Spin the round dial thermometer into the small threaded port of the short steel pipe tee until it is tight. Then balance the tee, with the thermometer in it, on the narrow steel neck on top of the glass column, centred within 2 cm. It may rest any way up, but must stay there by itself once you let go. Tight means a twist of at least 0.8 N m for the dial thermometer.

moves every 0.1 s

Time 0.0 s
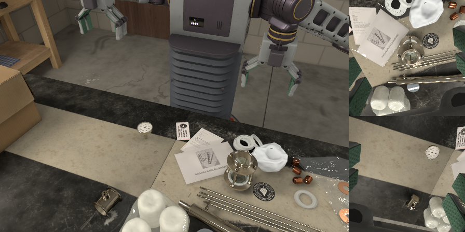C542 R445592450500600501594500466112e403578530 L565609404499600500594501466112e644594450

R500499501 L500499501
R502505495498500501500e501498499 L498500502501500503500
R505516485495501502500e502492500 L495503503502501508500e507498505
R508526476493502503500e503491499 L493506503503502512500e512499507
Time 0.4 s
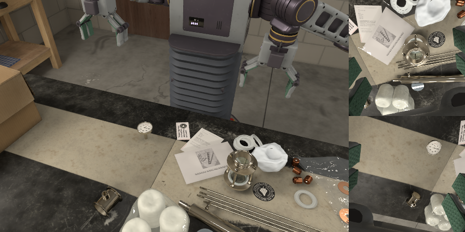C542 R446597445498600496594500465112e404576531 L563610404492600502593508465112e646594451

R509532471491503505500e504498493 L491508504504503516500
R510535467490503505500e505506488 L489509504505503518500
R509536466489503505500 L489509504505502518500
R509536466489502505500 L489509505505502518500
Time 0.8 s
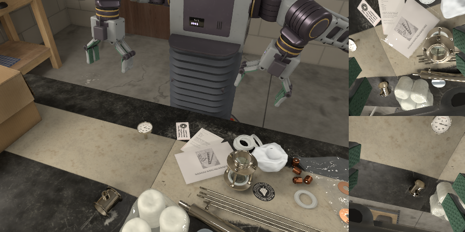C542 R450613431490598483592502461112e406577527 L559614406468594510587533463112e652598455

R509535467489502505500 L489507505505502518500
R510536467489503505500 L489508505505503518500
R510536467488503505500 L489508505504503518500
R510537467488502505500 L489508505505502518500
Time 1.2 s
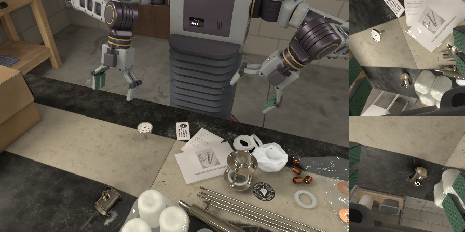C542 R455628416482593469590503457112e409582519 L554618407445582517573557463112e657603459

R509536467489502504500 L489508505505502517500
R509536466489503504500 L488508505505503518500
R509535467489503505500 L488508504505503518500
R509536467488502505500 L489508504505502518500
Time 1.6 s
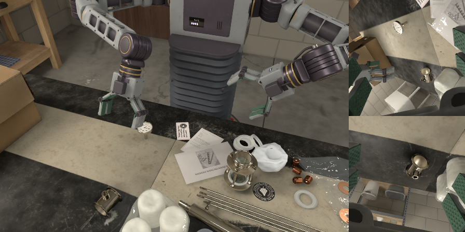C542 R458642403476588459589503454112e415588511 L550622408429566525557574465112e661608463

R509535467488502505500 L489507505504502517500
R508536468489503505500 L489508505504502517500
R507537468489503505500 L489508505505502518500
R503533472490502504500 L490507505505502516500e494524502
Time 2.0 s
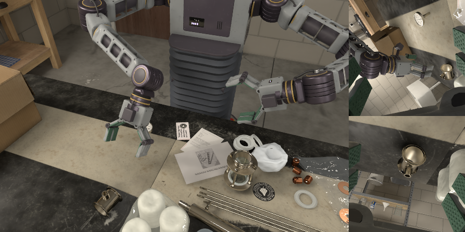C542 R462659389467579447586502450112e424596502 L545626410416544531535589469112e662614465

R499526478491501503500 L491504504503502512500e489531501
R497522483492501503500 L492503504502502510500e485539502
R496521485493501503500 L492504504503502510500e480546504
R497519487494501502500 L492505504504502511500e474552507
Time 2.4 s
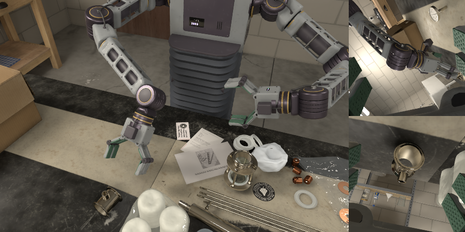C542 R461670379463570439585500448112e430603498 L542628411410526536516595473112e657629467

R496516488495501502500 L492505504504502513500e467556511
R497512492497501502500 L492505504504502513500e462555513
R498504497 L492505504503502513500e458551513
R499500501499500500500 L491505504503502512500e454546514
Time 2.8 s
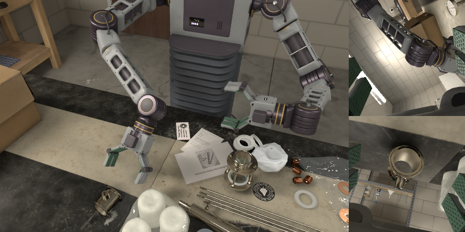C542 R460675376460567437585500447112e434606496 L539631411408506539497597478112e643652473

L491504504503502512500e451540514
L491503504503502511500e449534514
L491504504503502511500e447529514
L492503504503502510500e451522512
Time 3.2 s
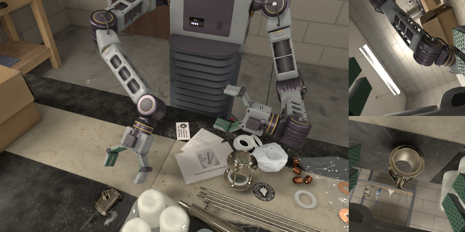C542 R460675376461567437585500447112e434606496 L536634412409489541480597483112e623667480

L494501503502502508500e458515508
L496500503501501504500e473507504
hold
hold
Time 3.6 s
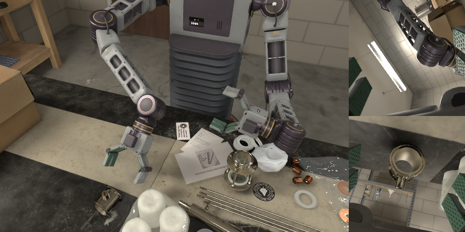C542 R460675376461567437585500447112e434606496 L535635413411483542475596485112e611672483

hold
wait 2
R500498502
R500497502 L499496502
hold
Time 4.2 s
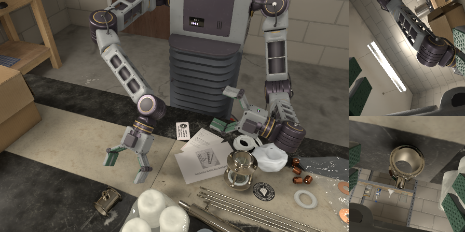C542 R460675376461567437585500447112e433606496 L535634413411483542475596485112e611672483

hold
hold
R495505494500500500470
R491512487
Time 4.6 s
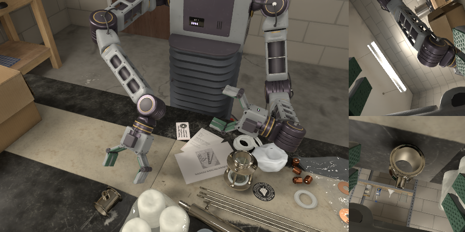C542 R459676375461567437585500447110e434606496 L535634413411483542475596485112e611672483

R489517484
R490516484
R490515485
R492512487
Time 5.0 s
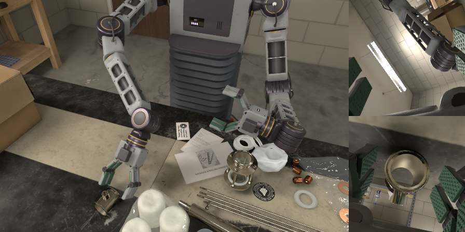C542 R455682369460567437585500447082e441611493 L535634413411483542475596485112e611672483

R495507493
R498501499
hold
R500498502499500500460
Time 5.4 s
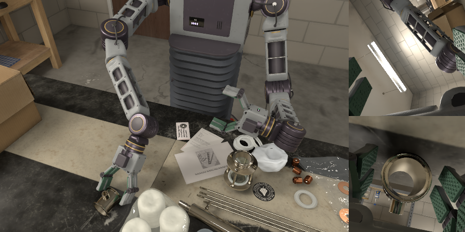C542 R454685366461567437585500447082e443613492 L535634413411483542475596485112e611672483

R500498501500500500460
R500499501500500500460
R500499501500500500460
R499499502500500500490
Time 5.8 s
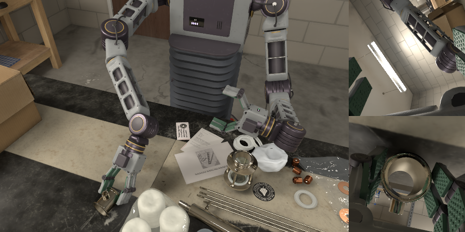C542 R454685365460567437585500447061e444613492 L535634413411483542475596485112e611672483

R499499502500500500490
R499499502500500500490
hold
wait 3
R501483503
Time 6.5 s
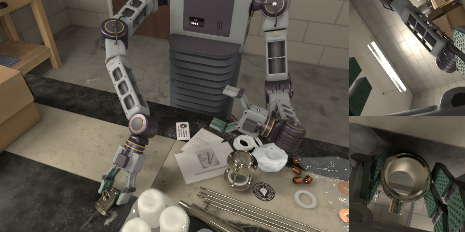C542 R454685366461567437585500447061e443613492 L535634413411483542475596485112e611672483

R503467505
R509453508
R514451513
R518450515
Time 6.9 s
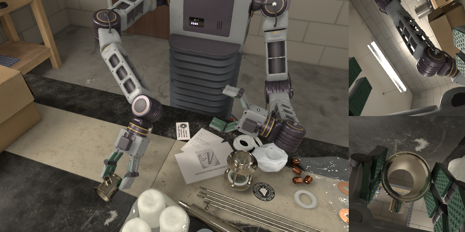C542 R458668370461567437585500447061e437604493 L535634413411483542475596485112e611672483

R517452515
R514460512
R510470508
R505482504
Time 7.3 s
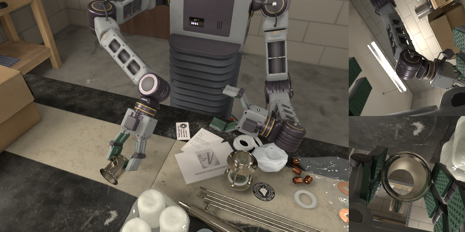C542 R464654374461567437585500447061e434596495 L535634413411483542475596485112e611672483

hold
hold
R500497502
R500497502
hold
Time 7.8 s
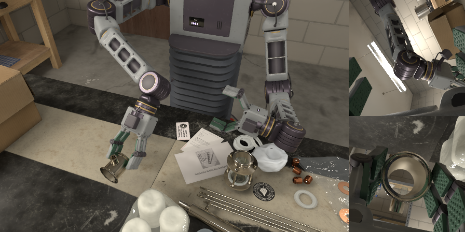C542 R464653374460567437585500447061e434596495 L535634413411483542475596485112e611672483

hold
R504493507500503496500 L500499502504501499500
R508487514502507491500 L500499502508501497500
R511482518503510488500 L500498502510502495500
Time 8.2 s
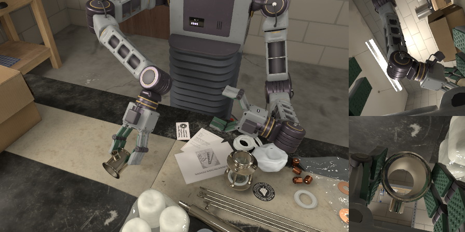C542 R465651376462570440582496443061e433595495 L535634413411483542477597491112e612672484

R513481520504512486500 L500498502511502494500
R514481521504512486500 L499498501510502495500
R513481521504512486500 L499498501507501497500
R513482521504513486500 L500498501
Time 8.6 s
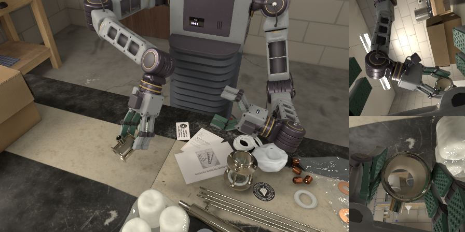C542 R472643386469582452566483427061e432593496 L535634413411483542484599505112e613671483

R513482521504513485500 L500499501501500499500
R514481521504512485500
R514481521504512486500
R515483520504512486500
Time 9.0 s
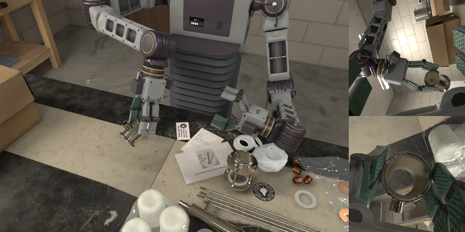C542 R478635394479590462547475415061e430591497 L535634413411483542484599506112e613671483

R516484519504512486500
R518485519504512485500
R519486519504513485500
R520488518505513485500
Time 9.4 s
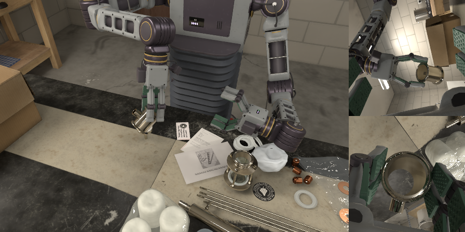C542 R485630401493595470525473407061e429592498 L535634413411483542484599506112e613671483

R522489517505512486500
R523490516504512486500
R524491516504512485500
R524493515504512485500
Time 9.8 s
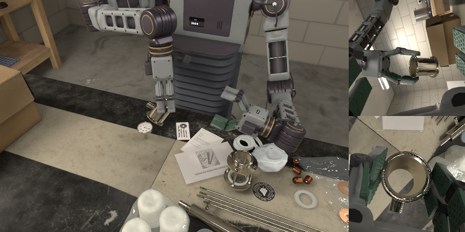C542 R495627408509597476502476403061e429594498 L535634413411483542484599506112e613671483

R525494515504512486500
R526494515504512486500
R526494514504512486500
R526493514504512485500
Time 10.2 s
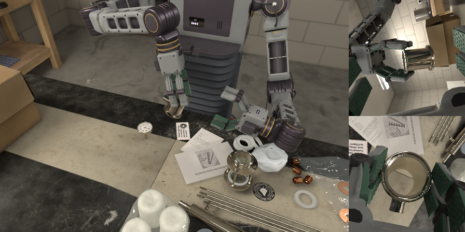C542 R505625413523595479483483403061e429598498 L535634413411483542484599506112e613671483

R526493514503512485500
R525494514504512486500
R524494514504511487500
R520494511503509489500
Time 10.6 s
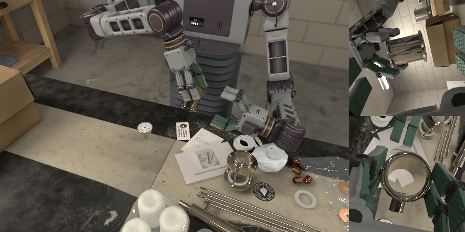C542 R518623419540589479461495408061e428603499 L535634413411483542484599506112e613671483

R514495509502506492500
R507497505501503495500
hold
R499498501
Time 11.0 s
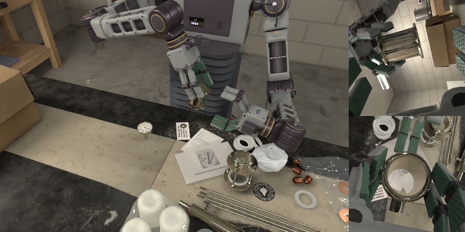C542 R520623420544587478457499410061e428605500 L535634413411483542484599506112e613671483

hold
L498497502500500500470
L492493504
L486489506499500499500
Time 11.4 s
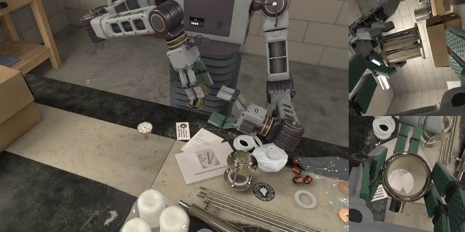C542 R520622420544587478457499410061e428605500 L533633414411483542484599506091e613671483

L481489508
L480490509499500499500
L480493511
L480494511
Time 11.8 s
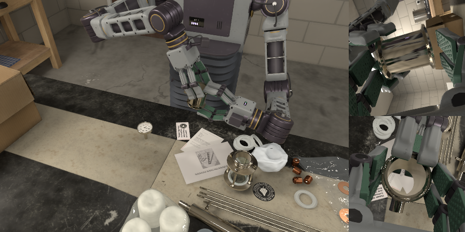C542 R520622420544587478457499410061e428605500 L525630417410485542486599505082e610671483

L481495510
L484496508
L490497506
hold
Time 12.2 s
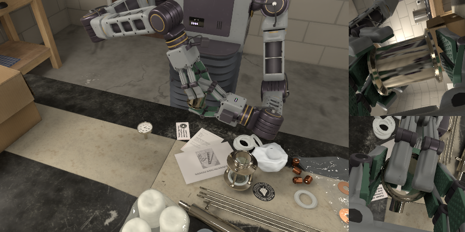C542 R520622420544587478457499410061e428605500 L519629420410485542486599505082e608672483

hold
L500499501500500500460
L500498501500500500460
L500498502500500500460
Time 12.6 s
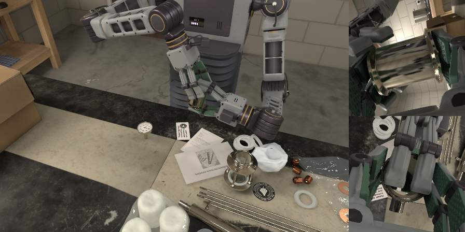C542 R520622420544587478457499410061e428605500 L519629420410485542486599505073e608672483

L500498502500500500460
L500499501500500500490
L500499501500500500490
L500499501500500500490
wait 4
R500498502500500500521
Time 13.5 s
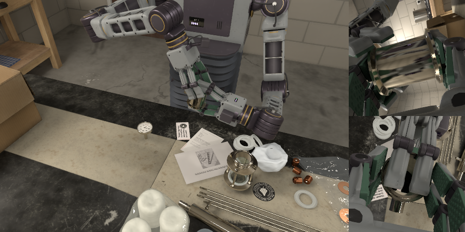C542 R520623420544587478457499410061e428605500 L519629420410485542486599505064e608672483

hold
hold
hold
hold
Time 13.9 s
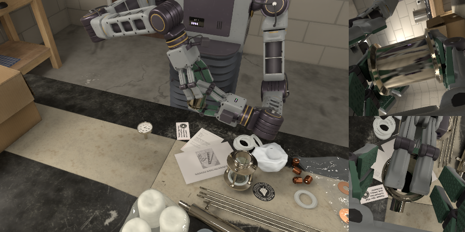C542 R520622420544587479457499410082e428605500 L519629420410485542486599505064e608672483

hold
R495491503500500500530
R488478507
R476479511500498502500
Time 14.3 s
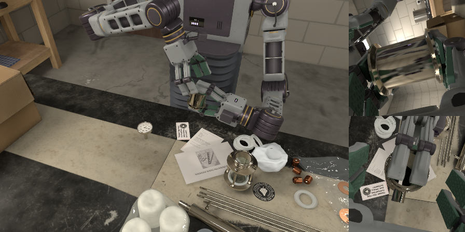C542 R517617422544587479458499409107e426604501 L519629420410485542486599505064e608672483

R465495515501495506500
R458513516502492509500
R456523515503490510500
R457529515503490511500
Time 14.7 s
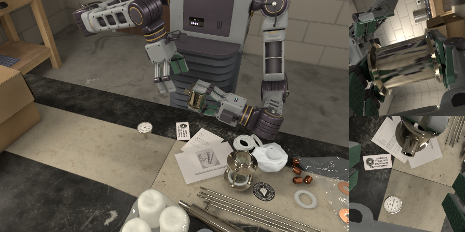C542 R499623428535593486469497405112e419603507 L519629420410485542486599505064e608672483

R460531514503490511500
R463534512503490511500
R466539511503490512500
R471542508503490512500
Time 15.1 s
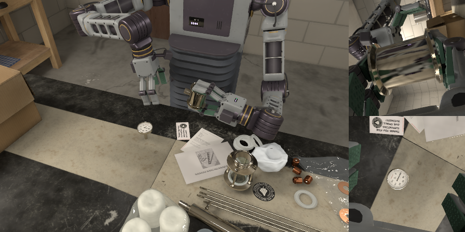C542 R485637432523597492482496402112e413606514 L519629420410485542486599505064e608672483

R476545505503490511500
R479547504502490511500
R481548503502491511500
R484542503502492510500
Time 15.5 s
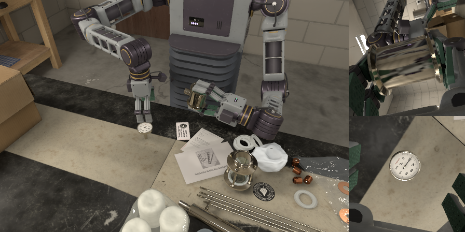C542 R475660433506600499499499400112e412610516 L519629420410485542486599505064e608672483

R488533503502493508500
R492519502501496505500
R497507501
hold
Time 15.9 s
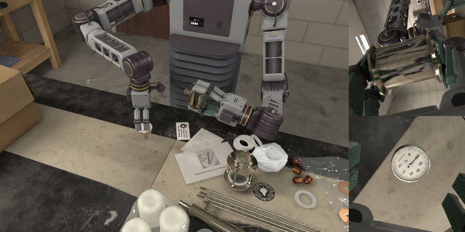C542 R472668434500600501504501400112e413612515 L519629420410485542486599505064e608672483

R501498501499500500500
hold
hold
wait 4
R501509500500500500464
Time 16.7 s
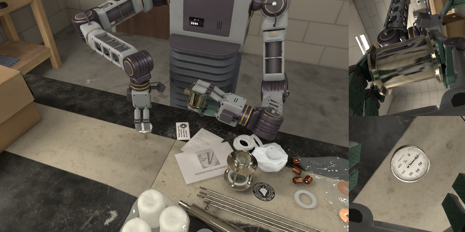C542 R472668434500600500504500400112e413612516 L519629420410485542486599505064e608672483

R501519499
R501522498 L500498501
R500518498
R500511500
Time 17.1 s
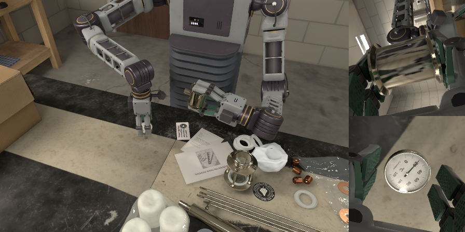C542 R472675433500600500504500400075e414616515 L519629420410485542486599505064e608672483

hold
hold
R501498501500500500460
R501498501500500500460
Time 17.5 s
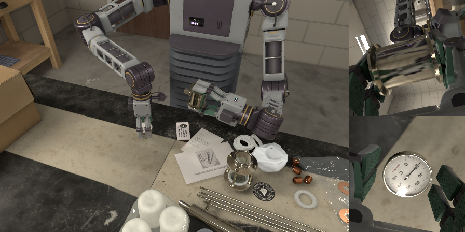C542 R472678433500600500504500400076e414616515 L519629420410485542486599505064e608672483

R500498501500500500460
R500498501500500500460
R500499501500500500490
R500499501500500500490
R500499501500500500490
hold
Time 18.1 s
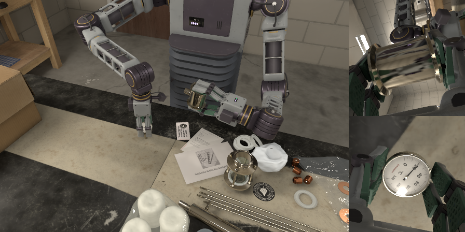C542 R473677433500600500504500400059e414616515 L519629420410485542486599505064e608672483

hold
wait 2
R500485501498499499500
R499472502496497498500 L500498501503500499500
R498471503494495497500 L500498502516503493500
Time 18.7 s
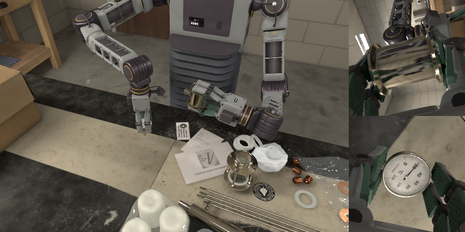C542 R472672433502600497506497400060e413614516 L519629419410485542486599507064e608672483

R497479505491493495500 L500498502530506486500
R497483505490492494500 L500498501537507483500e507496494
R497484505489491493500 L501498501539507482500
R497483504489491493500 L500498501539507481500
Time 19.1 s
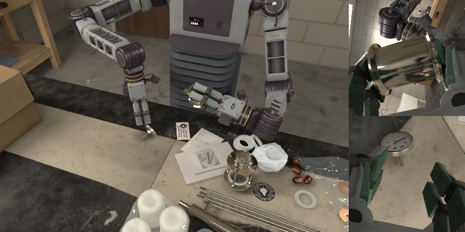C542 R471664435512598482518480404061e406613525 L519629420411484543514579560064e612671482

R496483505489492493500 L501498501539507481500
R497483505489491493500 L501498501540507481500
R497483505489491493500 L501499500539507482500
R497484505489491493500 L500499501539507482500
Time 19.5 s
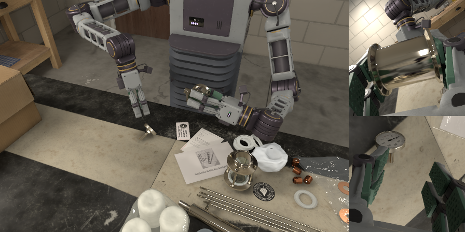C542 R469657436525592469527462411051e400613537 L519629420411484543538526589064e618668479

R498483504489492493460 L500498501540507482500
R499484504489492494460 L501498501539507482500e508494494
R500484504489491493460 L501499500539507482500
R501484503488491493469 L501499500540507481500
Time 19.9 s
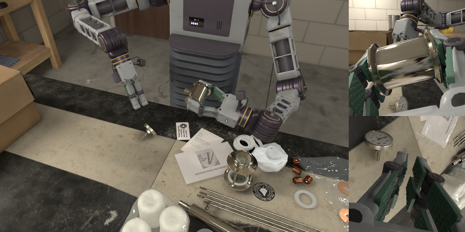C542 R469650438539582459533446423001e397613547 L519629419411482543546462580064e623665477

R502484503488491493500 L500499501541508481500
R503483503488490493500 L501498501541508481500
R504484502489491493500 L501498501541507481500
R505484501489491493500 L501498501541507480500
